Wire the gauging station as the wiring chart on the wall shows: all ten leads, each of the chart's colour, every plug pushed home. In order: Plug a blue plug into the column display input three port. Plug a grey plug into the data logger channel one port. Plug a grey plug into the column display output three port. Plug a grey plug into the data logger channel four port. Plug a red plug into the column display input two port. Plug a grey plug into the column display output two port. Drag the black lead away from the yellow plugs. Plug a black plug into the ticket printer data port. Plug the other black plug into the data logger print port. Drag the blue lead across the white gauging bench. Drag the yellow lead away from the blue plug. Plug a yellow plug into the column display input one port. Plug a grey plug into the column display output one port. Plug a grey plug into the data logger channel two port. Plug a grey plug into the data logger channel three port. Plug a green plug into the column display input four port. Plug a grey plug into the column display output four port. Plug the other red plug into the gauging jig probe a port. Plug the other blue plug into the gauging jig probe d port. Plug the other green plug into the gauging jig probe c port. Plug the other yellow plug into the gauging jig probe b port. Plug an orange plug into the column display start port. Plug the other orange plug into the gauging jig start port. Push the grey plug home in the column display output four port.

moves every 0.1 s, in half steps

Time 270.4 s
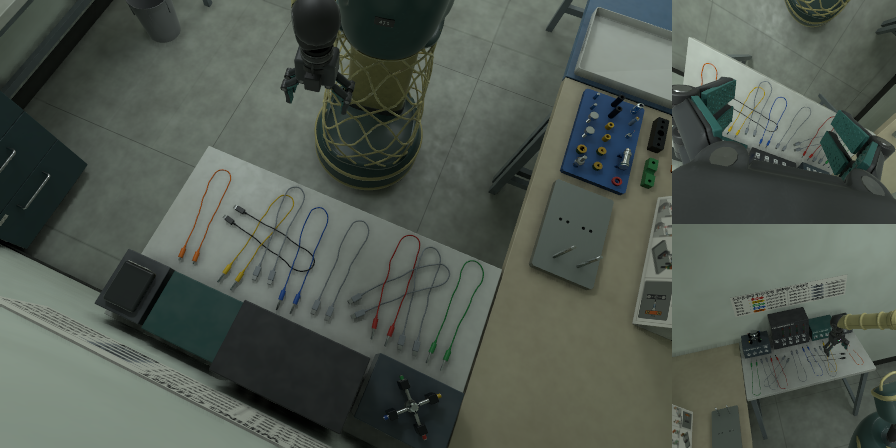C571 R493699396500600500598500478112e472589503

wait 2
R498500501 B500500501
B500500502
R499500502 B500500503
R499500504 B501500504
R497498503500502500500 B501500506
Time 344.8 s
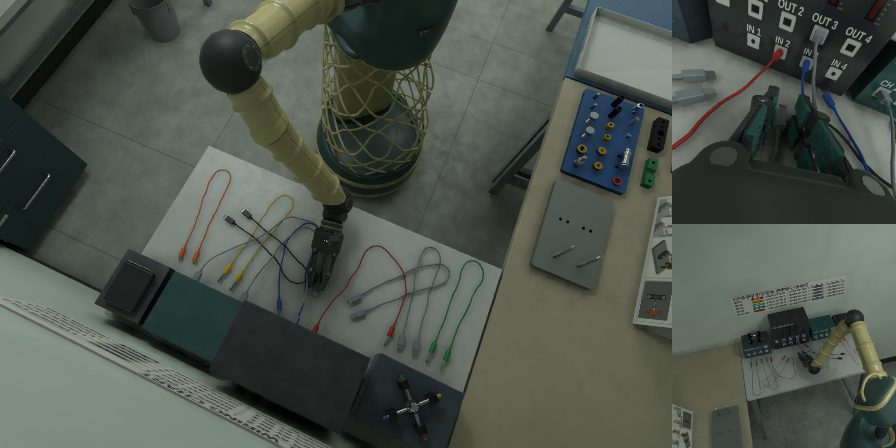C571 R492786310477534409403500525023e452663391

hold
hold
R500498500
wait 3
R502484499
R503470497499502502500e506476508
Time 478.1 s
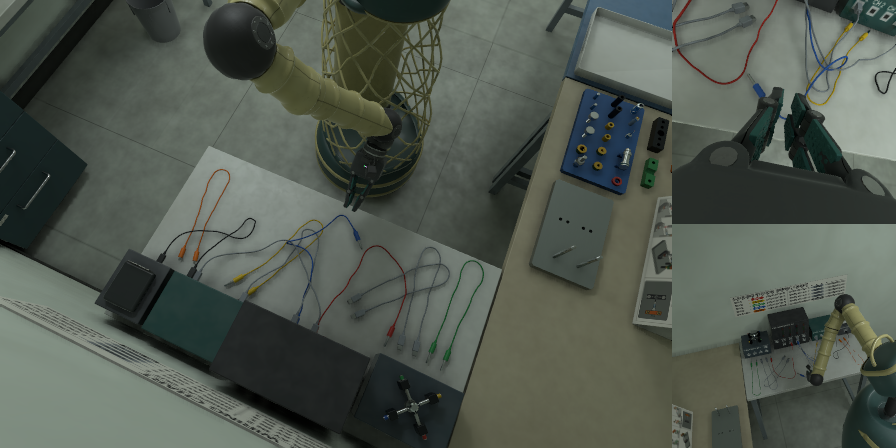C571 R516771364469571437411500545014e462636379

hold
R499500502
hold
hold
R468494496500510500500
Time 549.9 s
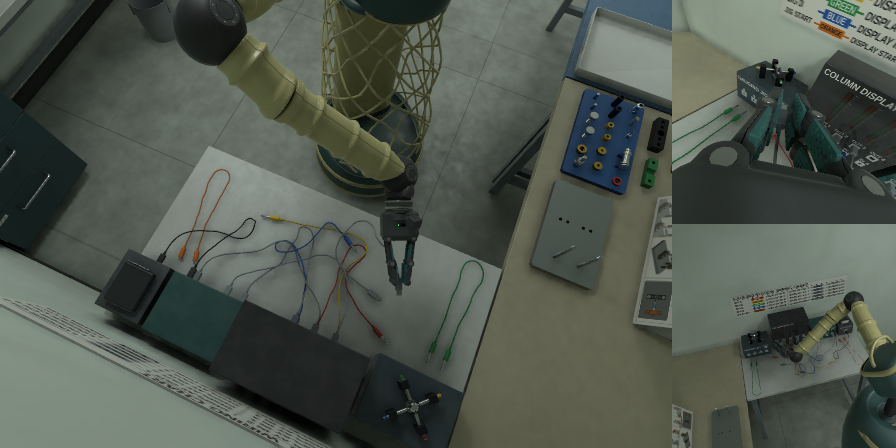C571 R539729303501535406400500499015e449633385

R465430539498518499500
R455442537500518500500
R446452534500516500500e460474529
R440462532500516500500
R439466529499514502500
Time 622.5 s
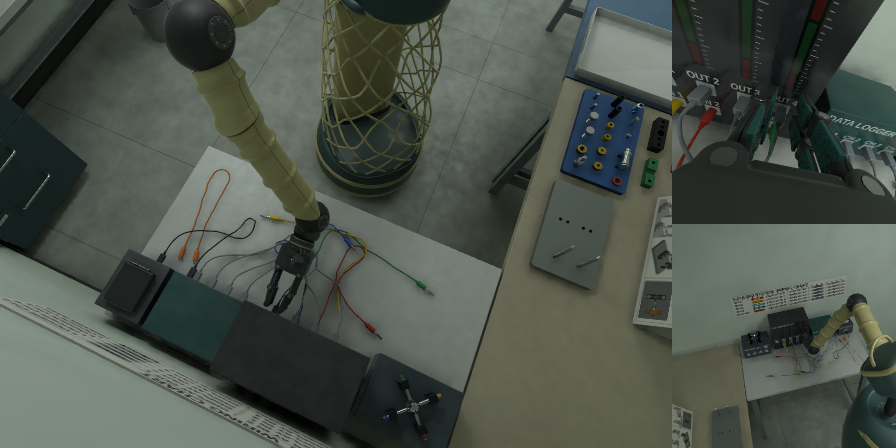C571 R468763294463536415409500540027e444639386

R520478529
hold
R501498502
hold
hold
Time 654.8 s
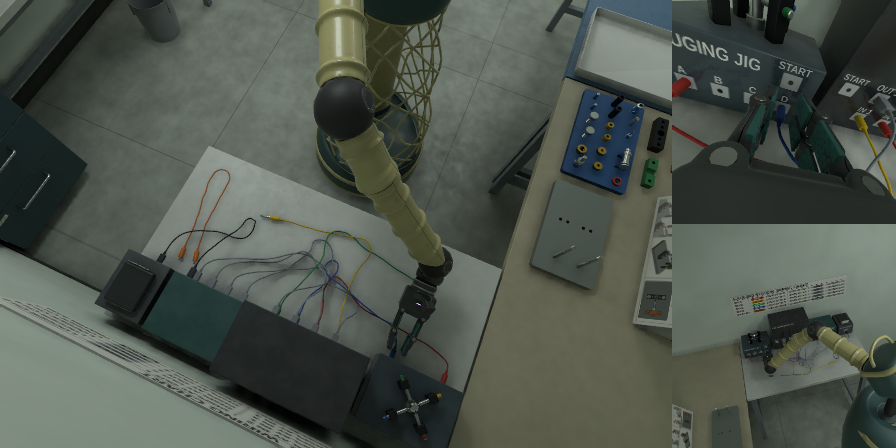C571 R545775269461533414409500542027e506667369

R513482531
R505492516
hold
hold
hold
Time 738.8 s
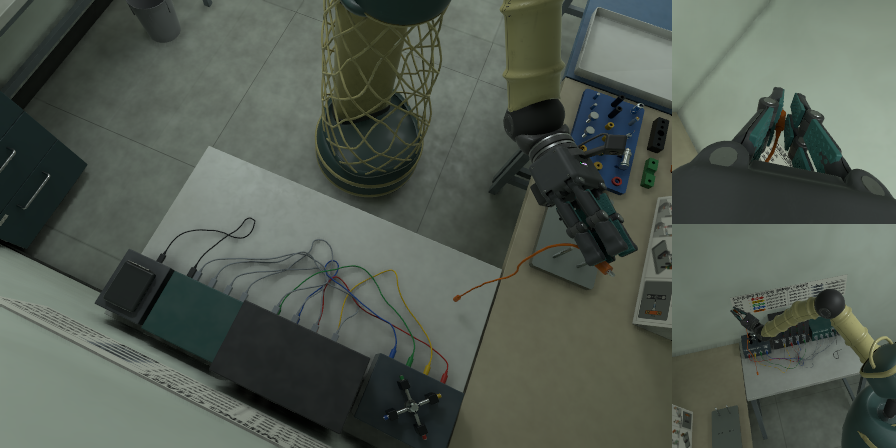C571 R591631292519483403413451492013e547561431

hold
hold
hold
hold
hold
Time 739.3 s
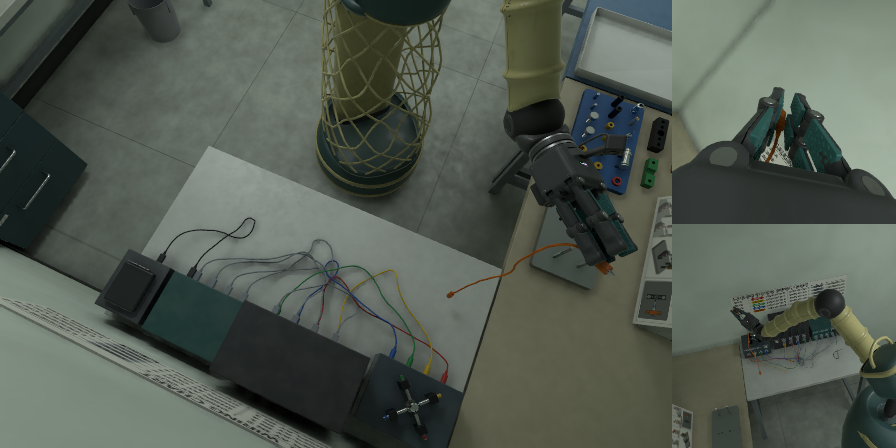C571 R591631292519483403413451492013e547561431

hold
hold
hold
hold
hold
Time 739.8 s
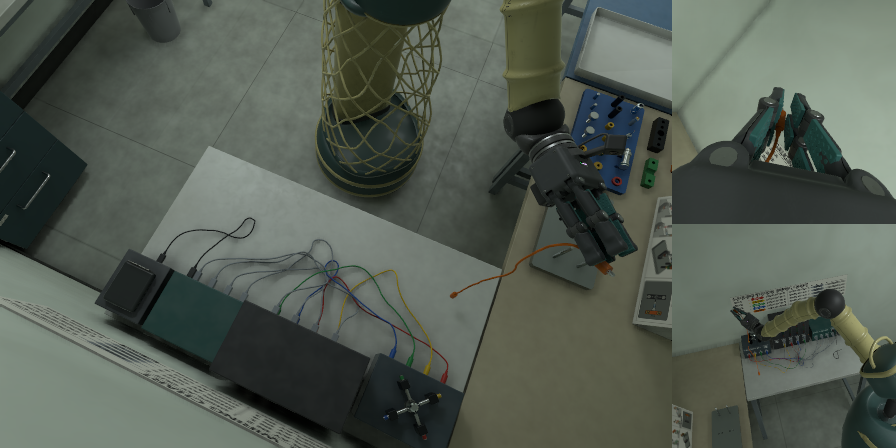C571 R591631292519483403413451492013e547561431

hold
hold
hold
R499506502
R497516503502500499500
R496526505
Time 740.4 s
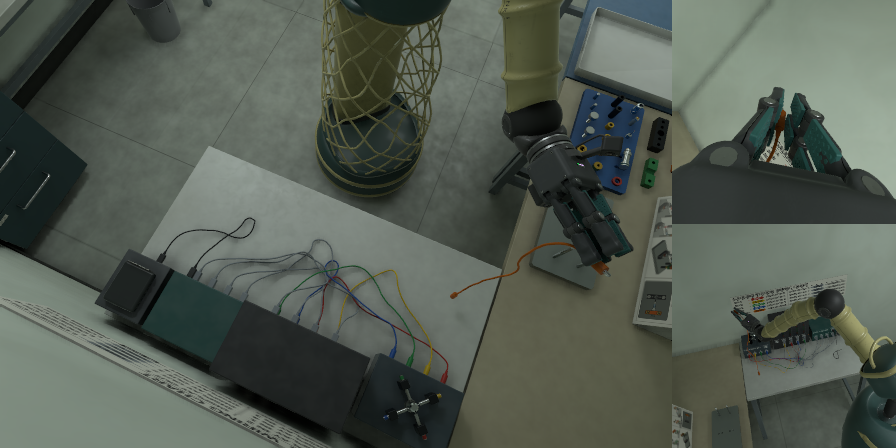C571 R591633292519483403413451491013e546561431

R494532506505500497500
R490540512506500495500e497506489
R486544519506500495500
R482542530507502496500
R478536537508502494500
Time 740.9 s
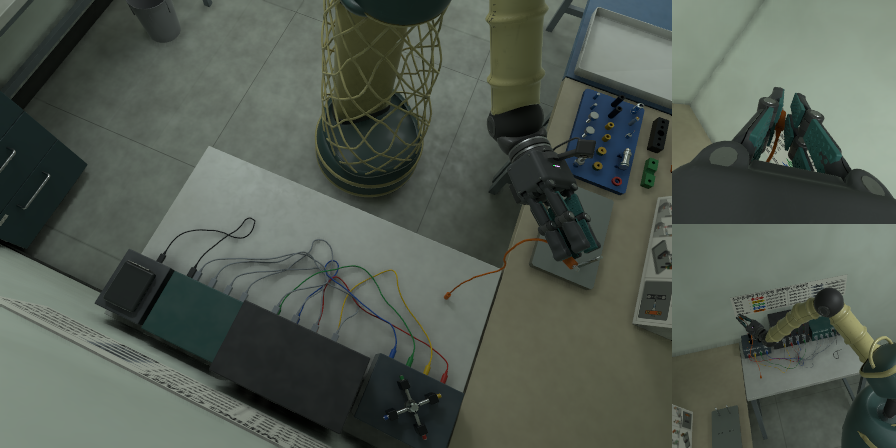C571 R587644297518488402411455489013e545562428

R473532540508502494500e487490509
R473534540510504495500
R474536538510504495500
R476538537508506494500
R475540534508508494500e498498501
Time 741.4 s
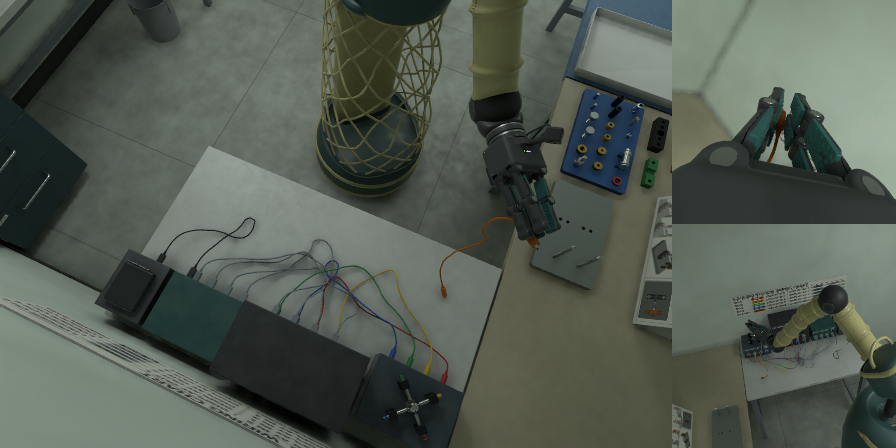C571 R580654308514495401408461489013e541560429

R475542534509508492500
R477540533509508492500e499500498
R477542533508506494500
R475544534510506495500
R475544534510508495500e497504495
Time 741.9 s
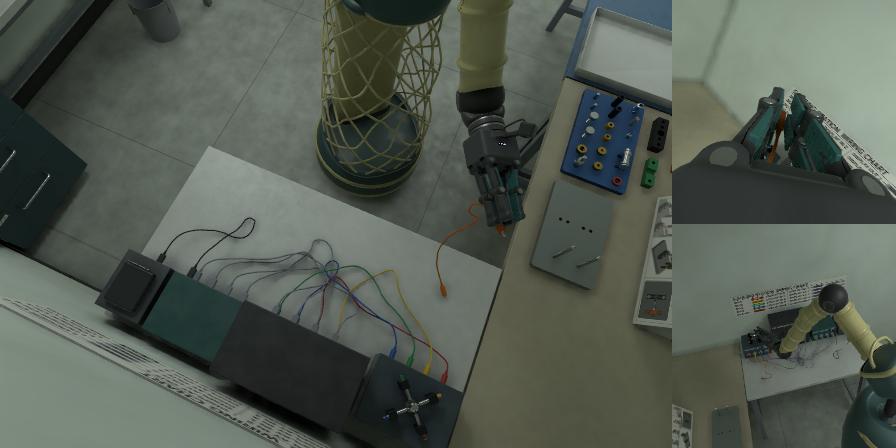C571 R573665317507503400406468492013e539560428

R474544532508508494500
R474544530509508492500e497508489
R473542525509510492500
R472542523509512492500
R473540519507512492500
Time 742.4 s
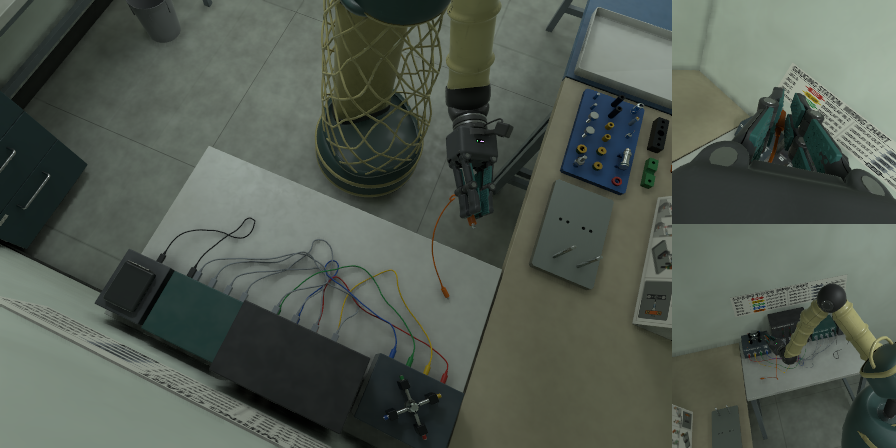C571 R566677324499510401403475498013e538562425

R476536518504510493500e470514470
R481532515504508493500e451516462
R481528513506508494500
R482524511506506495500
R488518511503504497500
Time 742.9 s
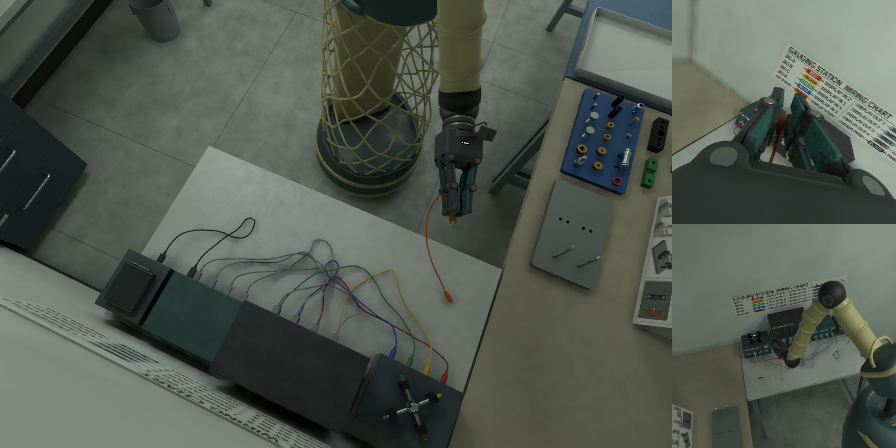C571 R560685327493515401402480504013e531565418

R496510507501504498500
hold
R498502501
hold
hold
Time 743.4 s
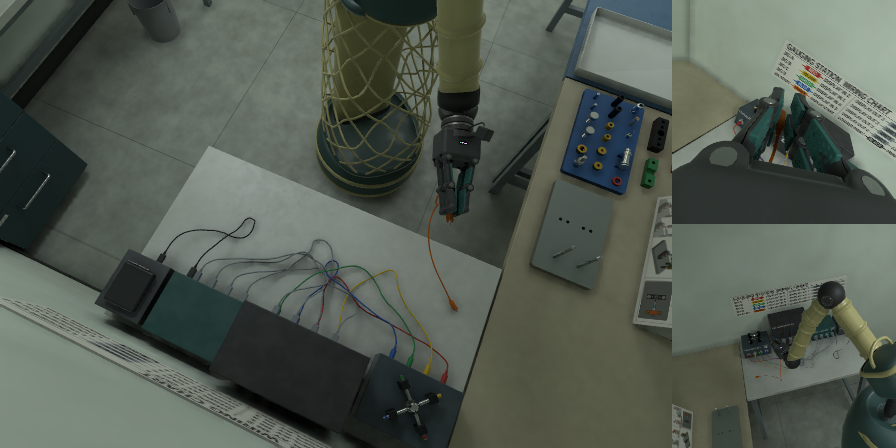C571 R560686328491515402402481505013e531566417

hold
R501500498
hold
hold
hold
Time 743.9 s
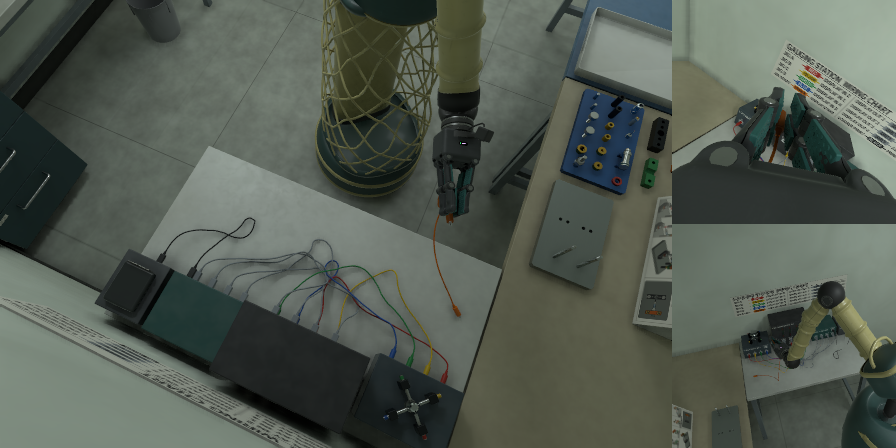C571 R560686328491515402402481505013e530566417

hold
hold
hold
hold
hold
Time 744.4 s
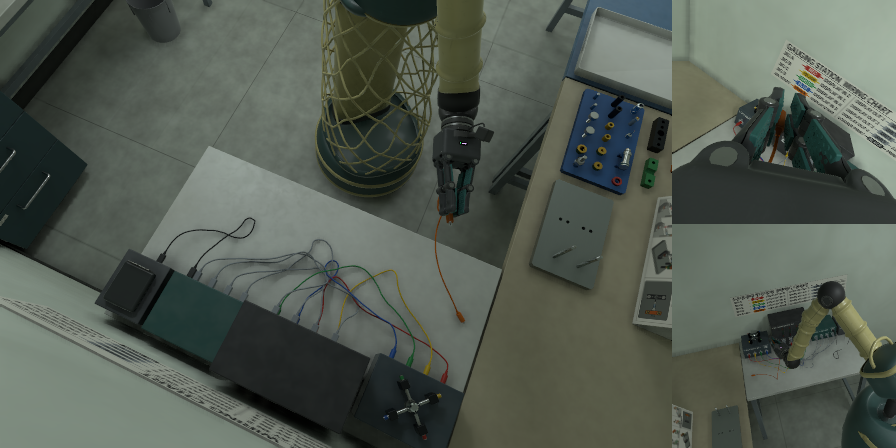C571 R560686328491515402402481505013e530566417

hold
hold
hold
hold
hold
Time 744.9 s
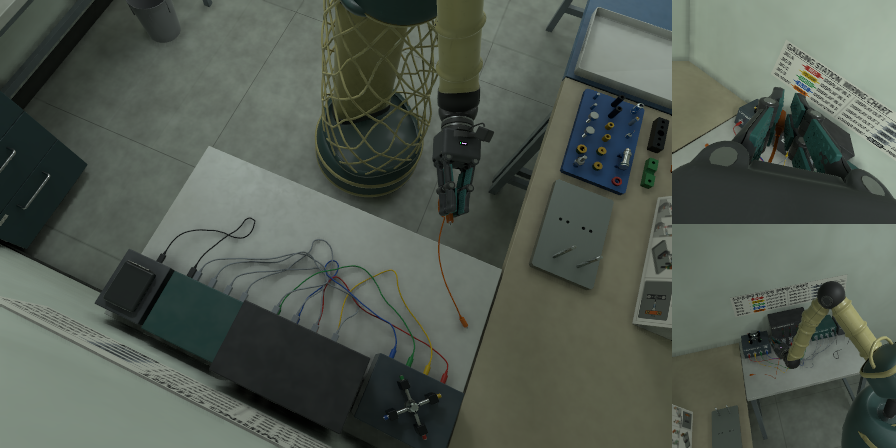C571 R560686328491515402402481505013e530566417

hold
hold
hold
hold
hold
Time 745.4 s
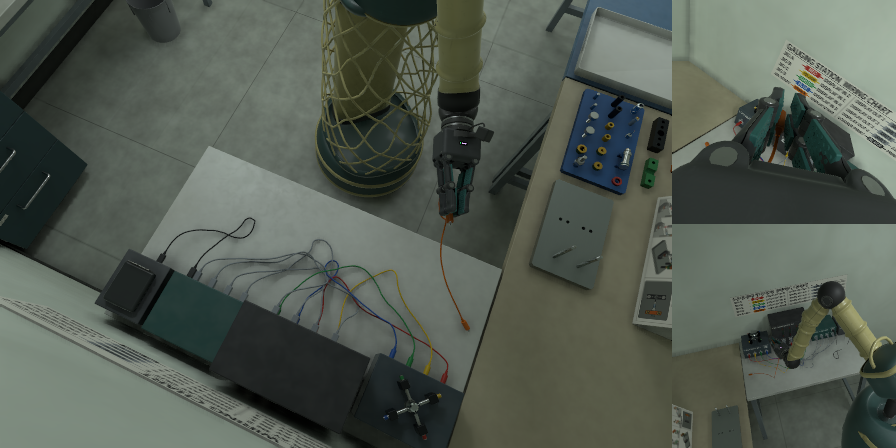C571 R560686328491515402402481505013e530566417

hold
hold
hold
hold
hold
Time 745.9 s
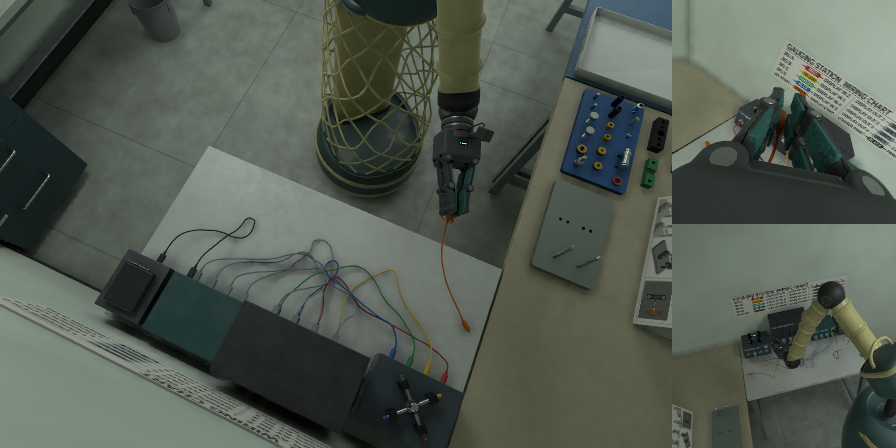C571 R560686328491515402402481505013e530566417

hold
hold
R498516499503502497500
R494532500504504495500
R492544498504506493500
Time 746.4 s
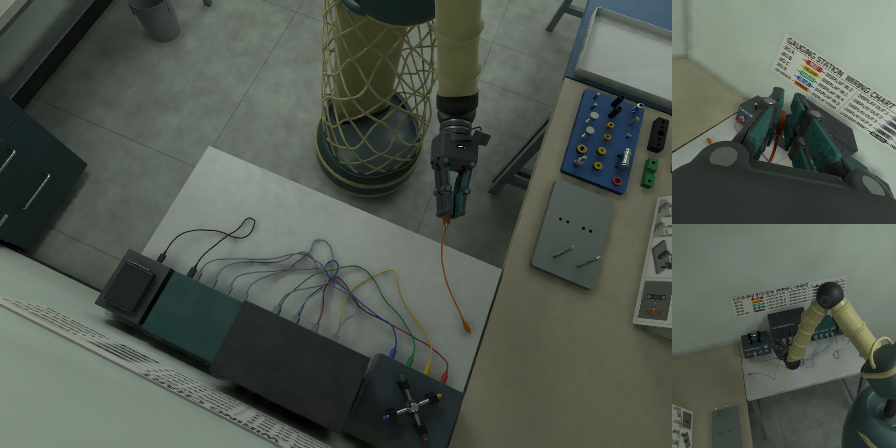C571 R559691328490517402402483507013e530568414

R491550495506508494500
R491560495507510492500e503538461
R489564495507510492500e478548447
R482562490507510492500e450554439
R472558483507512492500
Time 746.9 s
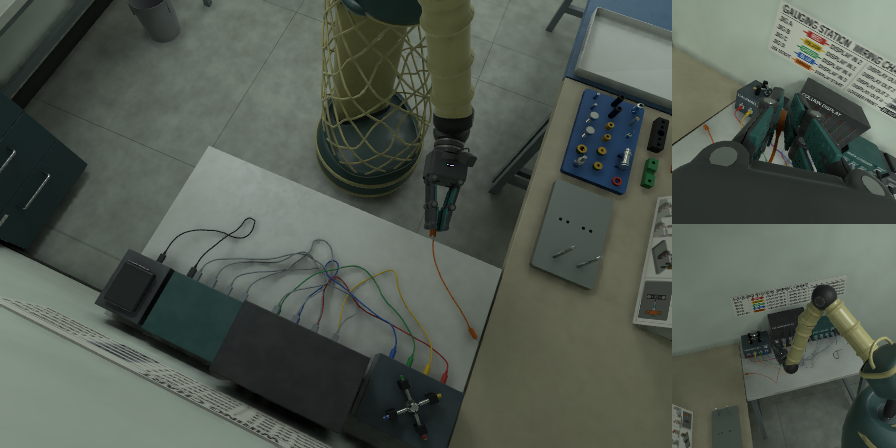C571 R555707325482525405402490516013e525580402

R465554479505512491500
R465550479504512493500
R465548477504512493500
R462548474504512493500
R461550469504512495500
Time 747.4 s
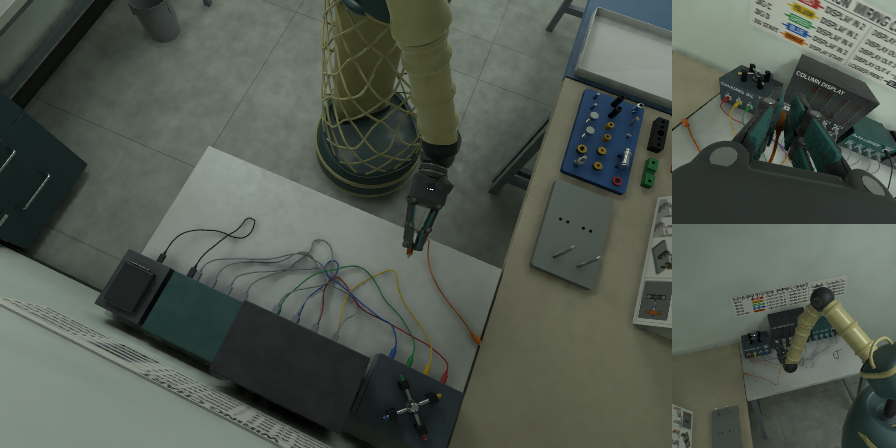C571 R545720318473530408404496527013e518591392

R464548466504510495500e489540474
R469546463503508497500
R474542461501506496500
R475544459501506496500
R471546458502506499500
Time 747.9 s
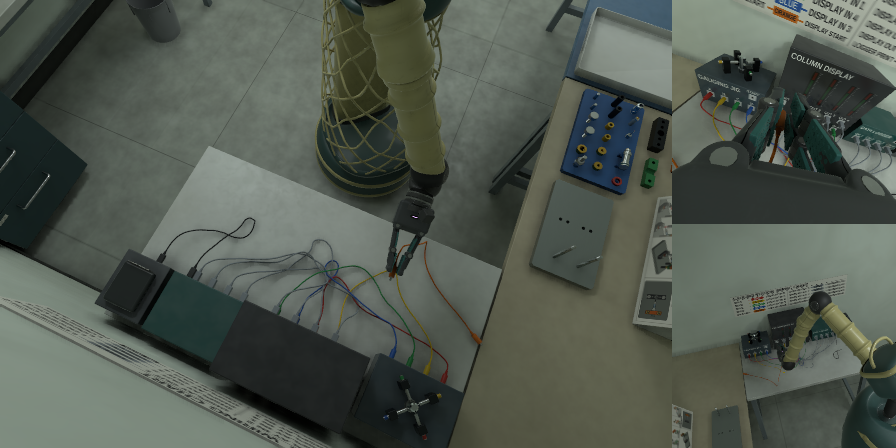C571 R537733307467532411406498534013e515603384

R474544456502504499500
R477542458501504496500e496542480
R477542459501506496500
R475542459501506498500
R476546457
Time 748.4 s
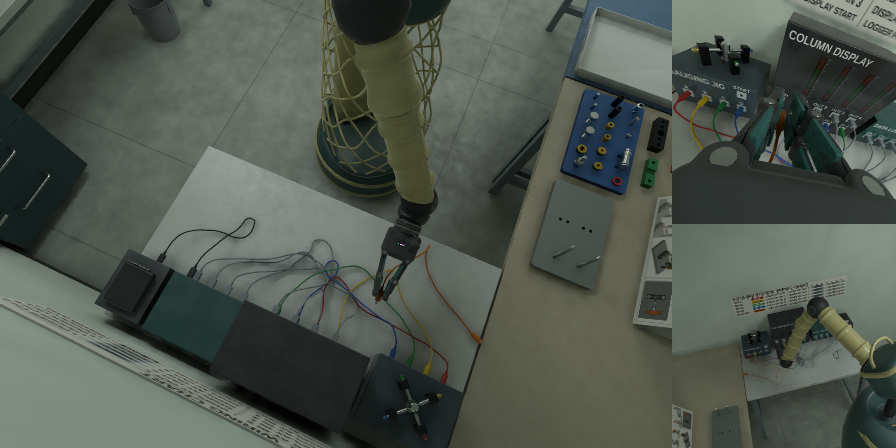C571 R530745295463534413408500539013e513615379

R478548456
R482546457500500500500
R485544460e503548484
R486540462500500500500
R488538465
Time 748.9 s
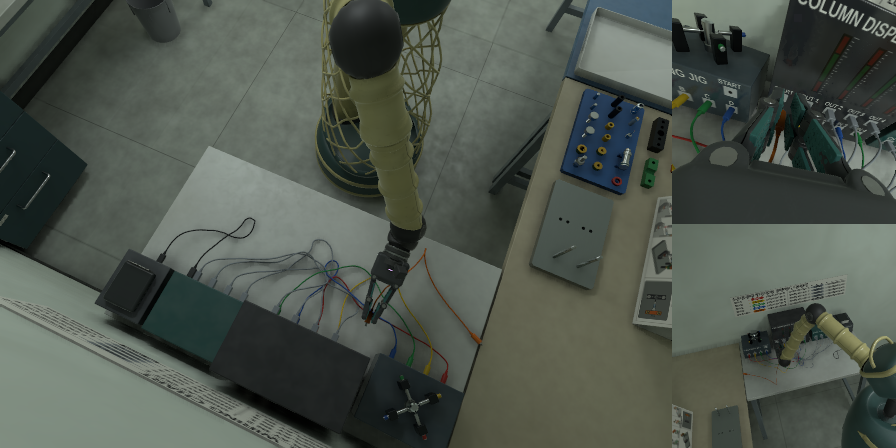C571 R525757284463534414408499540013e513628374

R487534467
R486532471500500500500
R487526473
R489520474
R491512476
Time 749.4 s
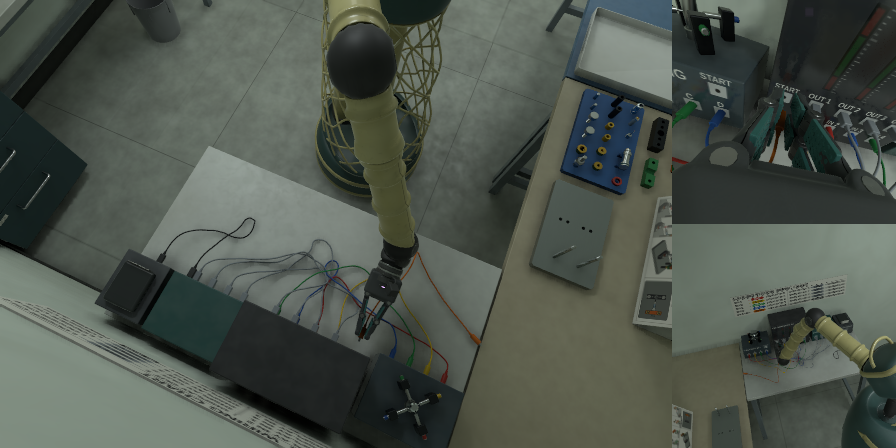C571 R522765275462534414408499540013e512638372

R492508479
R493502481e502510499
R495500484
R495498488
R495498490500502500500
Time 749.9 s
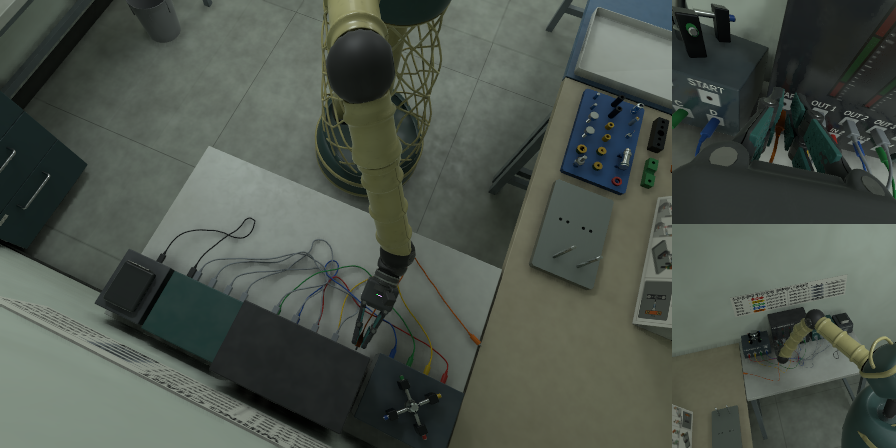C571 R520766271462534414408499540013e512641371

hold
hold
hold
hold
R498498499
R497498497498500499500
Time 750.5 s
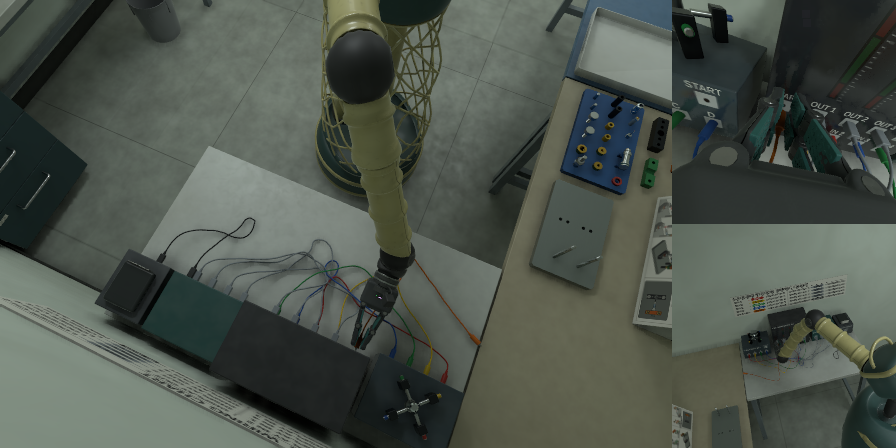C571 R519766270462534414409500540013e512641371

R497498497
R499498498
hold
hold
R499498502
hold
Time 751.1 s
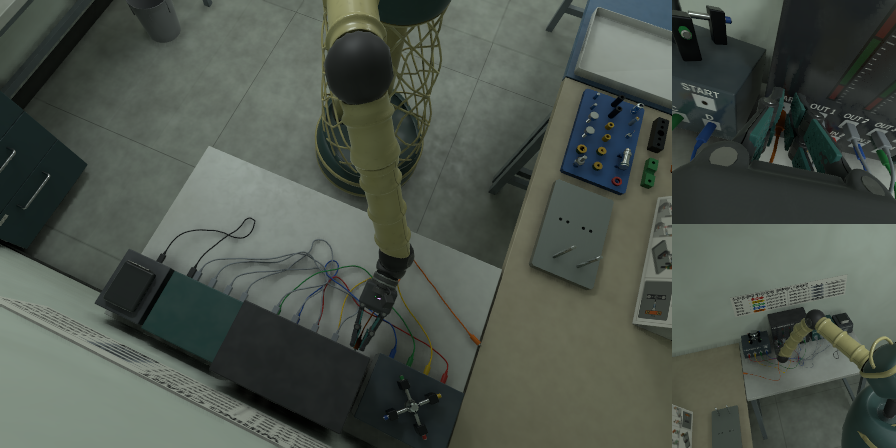C571 R519766270462534414409500540013e511642371

hold
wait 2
R502500501
R501500498
R500500494
R498500493
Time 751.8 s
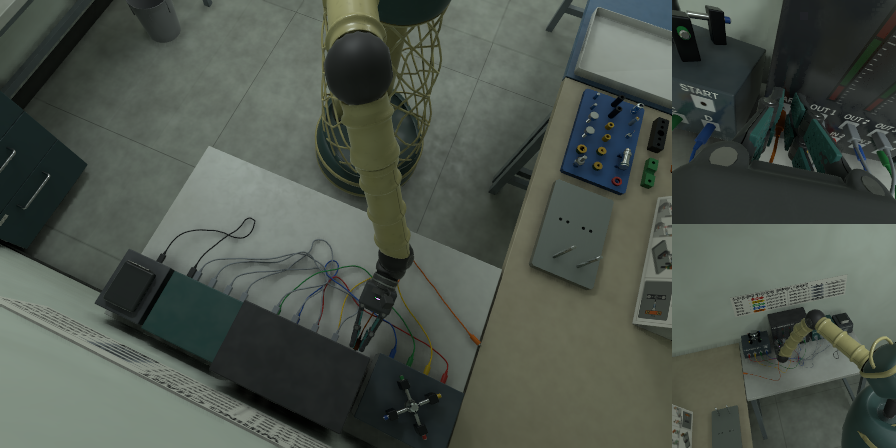C571 R519766269462533414409500540013e511642371

R497500495
hold
R499498498
hold
hold
R497498495
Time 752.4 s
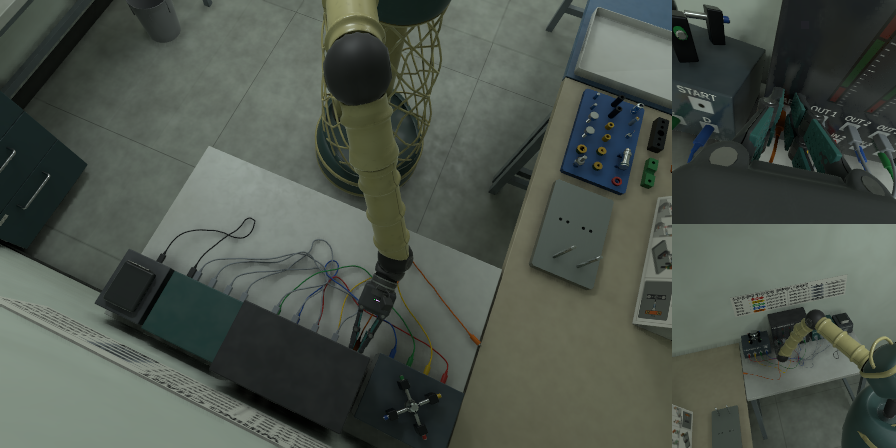C571 R518766268462534414409500540013e511642371

R497498491
R495498488
R494498486
R494498486
R494498486
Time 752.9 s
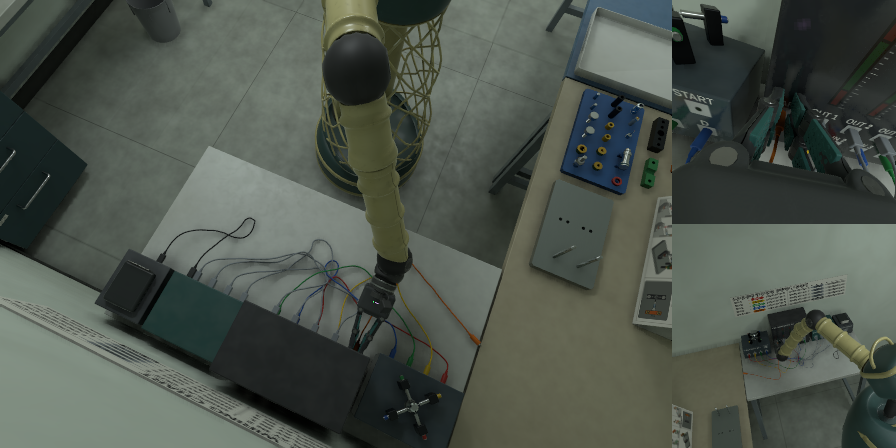C571 R518766267462534414409500541013e510643371

hold
hold
R498498493
R499498498
R500498500
R501498502
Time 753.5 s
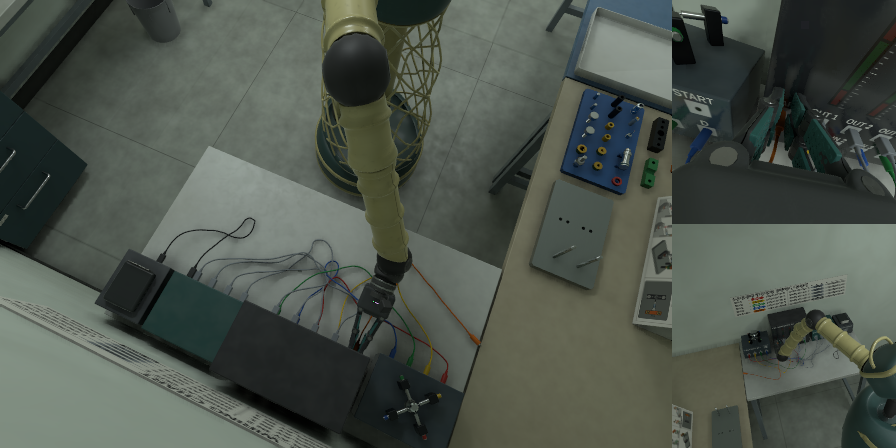C571 R518766267462534414408500540013e510643371

R501498502500500500500
hold
hold
R501498502500500500514
R501498502500500500508
hold
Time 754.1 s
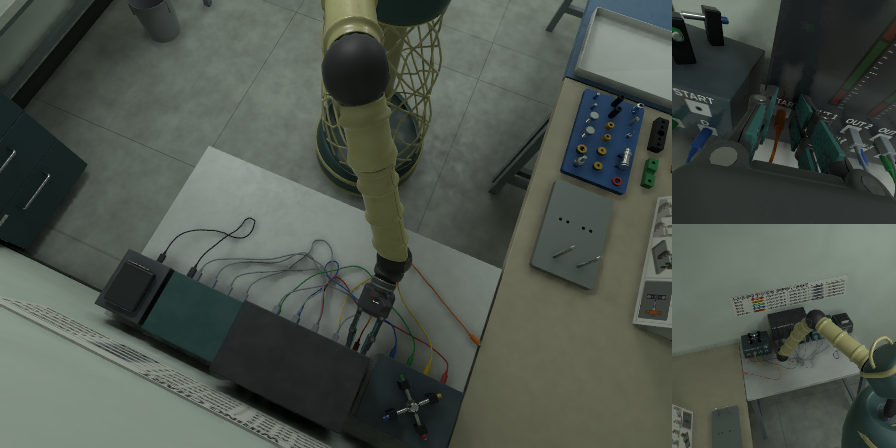C571 R518766267462534414408500540023e510643371

hold
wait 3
R501498502
hold
hold
hold
